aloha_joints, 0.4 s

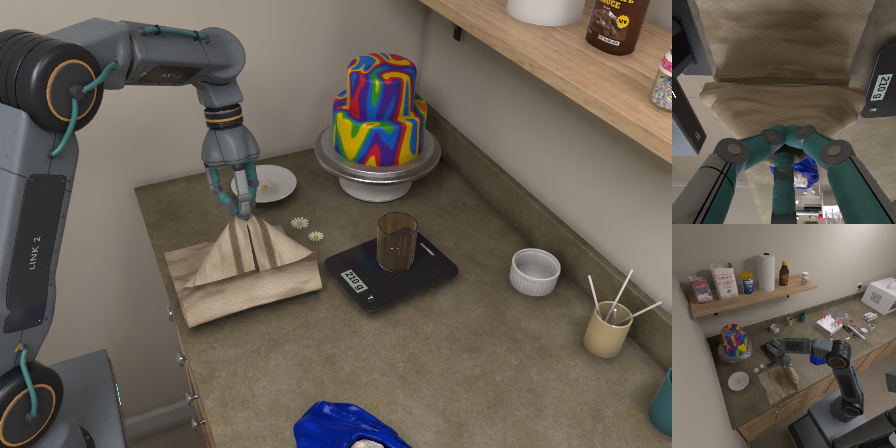R joints -38 24 90 -41 93 44, 448 232 194, 0 -30 -95, 88 -46 14, 0, tips 0 -4 148, 4 5 149, -10 6 147. Torso joints 530. Camera 253 -604 844, 32 71 -62, 92 -40 1
[-0.667, 0.419, 1.569, -0.723, 1.615, 0.765, 0.00, 0.000, -0.004, 0.148, 0.004, 0.005, 0.149, -0.010, 0.006, 0.147, 0.530]

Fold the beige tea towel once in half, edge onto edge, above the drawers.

[-0.797, 0.629, 1.442, -0.782, 1.645, 0.906, 0.28, 0.000, 0.025, 0.128, -0.030, -0.017, 0.116, 0.021, -0.012, 0.120, 0.530]
